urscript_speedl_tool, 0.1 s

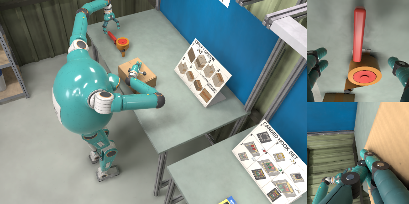R -23 1440 1511, 21 20 96, -3 98 -20, 0, tips 0 18 145, 12 12 156, -12 7 155. L -256 1468 1919, 16 96 -23, 81 0 58, 104, tips 0 61 146, 12 -60 147, -12 -60 147. Base. Camera 1571, 5 78 62, 100 -6 0

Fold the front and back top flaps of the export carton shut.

speedl(in_tool([0.000, 0.000, 0.000, 0.00, 0.00, 0.00]), a=5) # right
rq_move(255) # right
set_thumb([0.000, 0.000, 0.000]) # right
set_index([0.000, 0.000, 0.000]) # right
set_middle([0.000, 0.015, 0.009]) # right
speedl(in_tool([0.016, 0.002, 0.007, 0.00, 0.00, 0.00]), a=5) # left
rq_move(44) # left
set_thumb([0.000, 0.000, 0.000]) # left
set_index([0.000, 0.000, 0.000]) # left
set_middle([0.000, 0.000, 0.000]) # left
set_base([0.000, 0.000, 0.00])
